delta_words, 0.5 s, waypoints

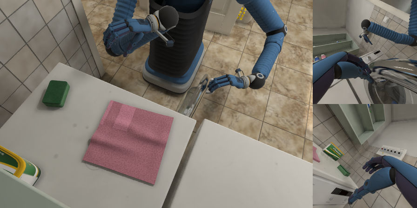R -135 589 540, -71 58 -41, -50 -82 -29, 90, tips 15 -11 143, 23 94 142, 6 94 142, -10 94 138. L 301 877 550, -85 50 -18, 49 87 11, 12, tips 14 -28 144, 23 -54 142, 6 -55 142, -10 -56 137. Camera 1508, 2 89 46, 100 -2 0

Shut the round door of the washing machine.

R left 1 up 1 open 1t500500500i500501500m500500500r500500500 L left 99 up 2 away 53 ccw 7 open 1t500500500i500498501m500500500
